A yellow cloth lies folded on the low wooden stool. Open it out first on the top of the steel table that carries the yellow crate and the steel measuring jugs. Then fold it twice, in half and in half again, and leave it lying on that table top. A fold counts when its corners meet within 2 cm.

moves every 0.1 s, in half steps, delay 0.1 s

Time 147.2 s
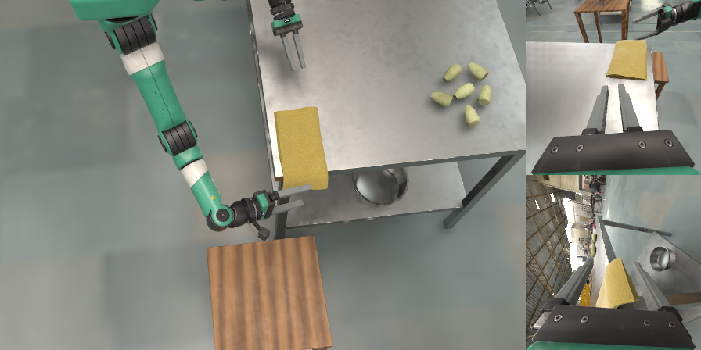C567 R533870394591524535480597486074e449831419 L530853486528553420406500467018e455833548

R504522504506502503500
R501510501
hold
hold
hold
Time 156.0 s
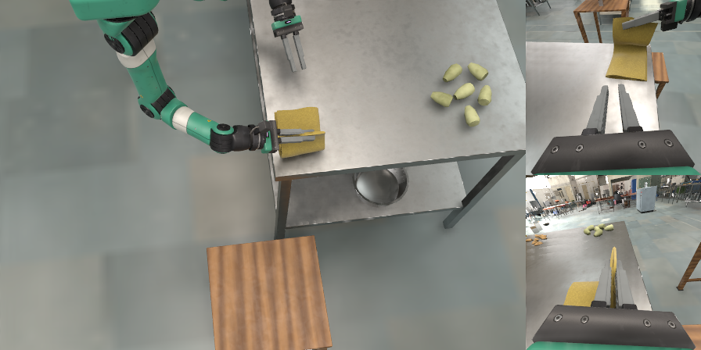C567 R538849431596524516511520403006e430844456 L530853485528553420406500467018e455833548

R496502547455498494500
R494510557456500496500
R493520569459500496500
R492534576470500496500
R492546574482498496500
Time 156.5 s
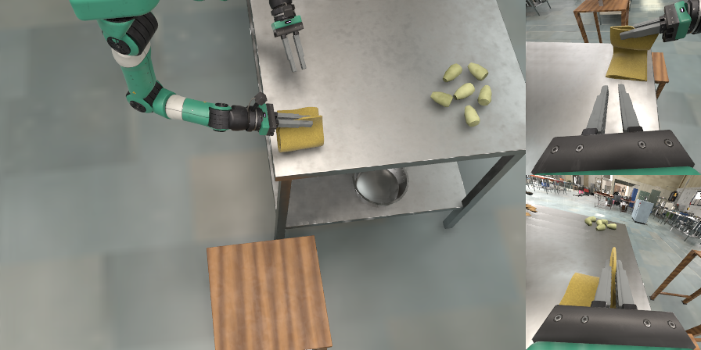C567 R537850443597524508512486402006e421844460 L530853485528553420406500467018e455833548

R494552557
R496548538
R497538523
R499528513499500501500
R500518506
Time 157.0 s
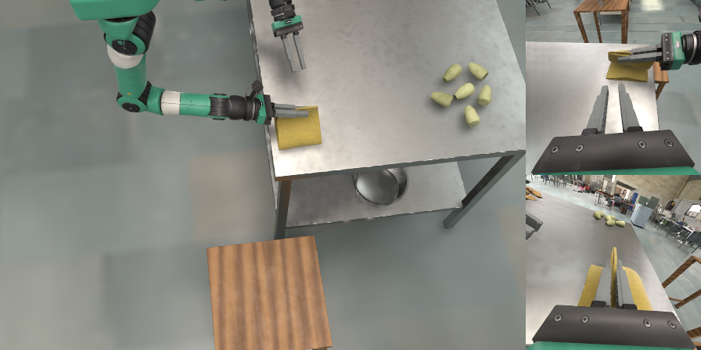C567 R535860455597523507512478403006e414843459 L530853485528553420406500467018e455833548

hold
hold
hold
R504500504
R507500510
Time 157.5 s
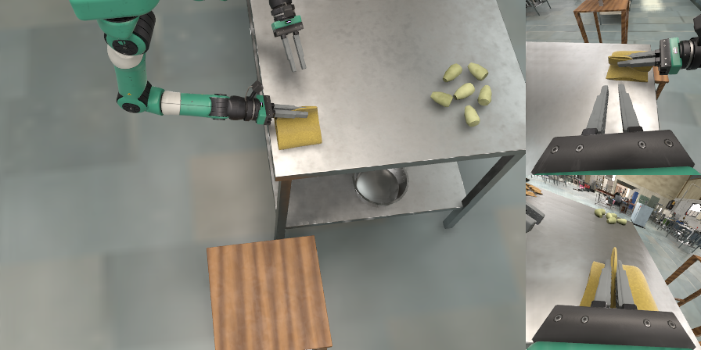C567 R535863456597524506512477403006e414843459 L530853485528553420406500467018e455833548

R510502513
R510502510
hold
hold
hold
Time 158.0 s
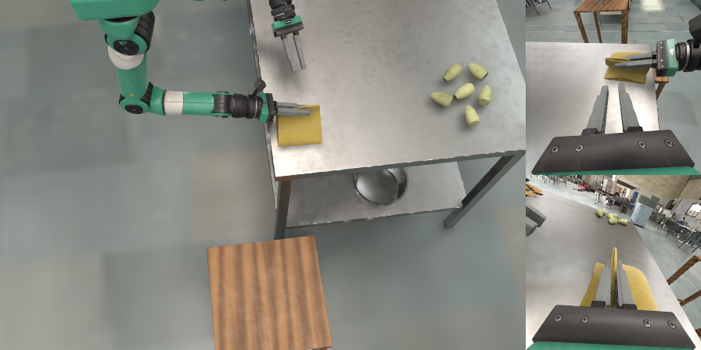C567 R537863457597524506512477403006e416844458 L530853485528553420406500467018e455833548

R499500501500500500538
hold
hold
hold
hold
hold
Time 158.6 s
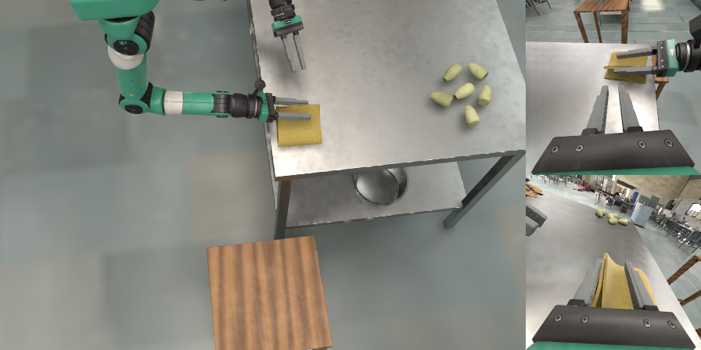C567 R537863458597524506512477403044e416844458 L530853485528553420406500467018e455833548

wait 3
R494476500500500500534
R486452497501500501500
R479442490504494510500
R473446484507488518500
R469458483510480527500
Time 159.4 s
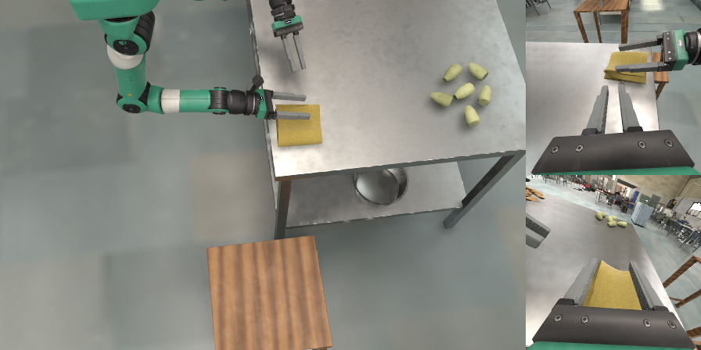C567 R535857457596525507513478403067e414843459 L530853485528553420406500467018e455833548

R469468483510476533500
R467476482511474534500
R467480479511476534500
R472486480508480531500
R475490483506482525500
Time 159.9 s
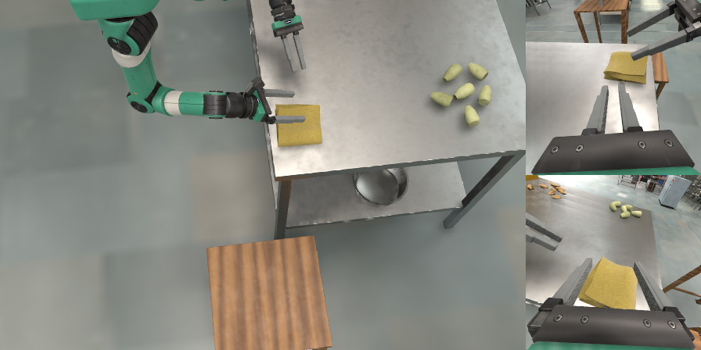C567 R527849453585546525533491406078e424844459 L530853485528553420406500467018e455833548

R483492489504488518500
R489494492504492513500
hold
R497500497
hold
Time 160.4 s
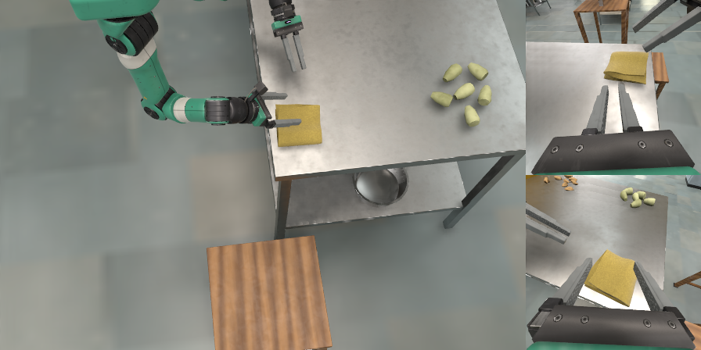C567 R524847450576556534541500409078e433844454 L530853485528553420406500467018e455833548

hold
hold
R500500500500498500468
hold
hold
hold
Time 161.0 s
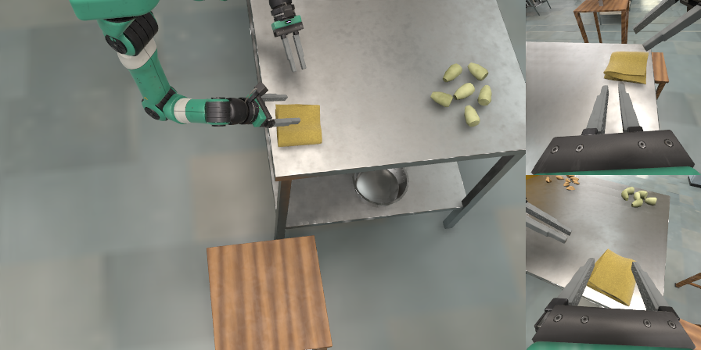C567 R523847450575556535542500409062e433844454 L530853485528553420406500467018e455833548

hold
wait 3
R503498483504508501528 L497504497506504500495
R504494465507516504500 L493508493510508501500
R507490442513526507500 L487512487517512503500
R510488428516532507500 L483514483520512503500
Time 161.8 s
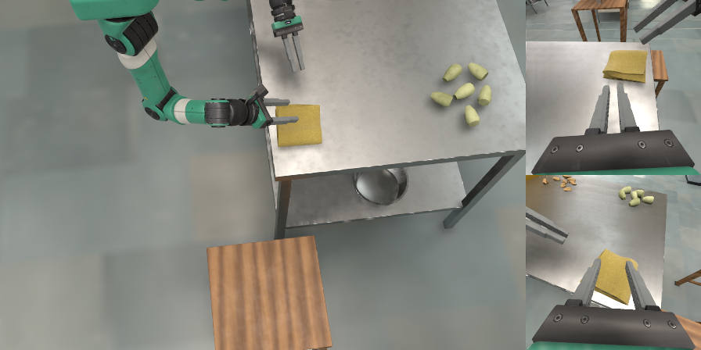C567 R524847447576556533539502408046e434844453 L529854485526555421405500469013e456832548

R511488421518534507500 L480516483523514503500
R510488419518536507500 L480516483523514503500
R510490419518536507500 L480518483524516504500
R510494419518534507500 L480516483524516504500
R507500425523526503500 L480516483524516504500
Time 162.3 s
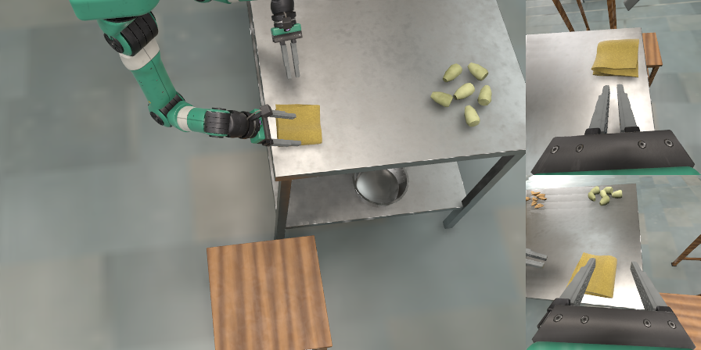C567 R526844430580557521514517402073e439843448 L525857481516568429402502479013e460829543

R506504432531518497500 L480516483523514503500
R504510439535514493500 L480518483524514501500
R503514441537512492500 L477518483525514503500
R501516442537512489500 L480518483524514504500
R501516442537512489500 L482518484524514504500
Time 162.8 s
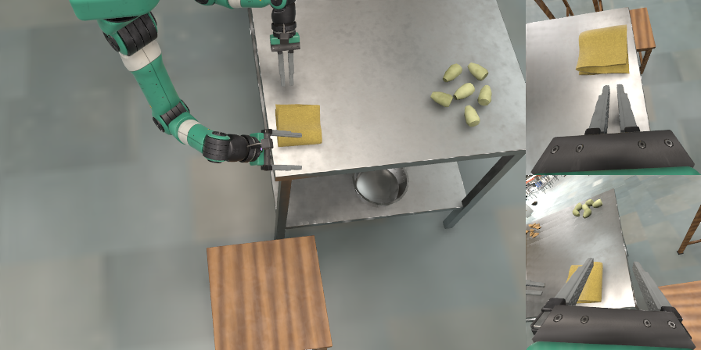C567 R528846415583551522500540408074e441841441 L521861477507581441400502491013e463824537

R501516442537512489500 L484524484523514503500
R503514443535510490500 L486528483521512501500
R501514451531510492500 L492534483518508501500
R503510460525508494500 L494536486513504501500
R501508473518506496500 L499532490508502500500
